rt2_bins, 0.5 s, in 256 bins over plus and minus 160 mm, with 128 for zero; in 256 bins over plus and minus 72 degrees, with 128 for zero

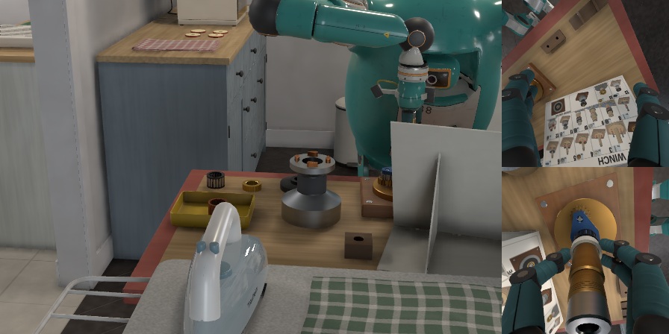R 408 -148 132, 0 0 -100, -93 36 0, 34, tips 0 -26 145, 12 25 146, -12 24 146. L 479 151 303, 0 0 -100, 75 67 0, 126, tips 0 75 145, 12 -74 147, -12 -74 147. Camera 1777 -532 610, -93 4 -35, 4 100 0

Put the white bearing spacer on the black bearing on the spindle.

0 128 128 126 128 128 128 216 128 122 130 128 132 129 128 131 128 128 128 128 128 128 128 0 128 128 128 128 128 128 128 128 128
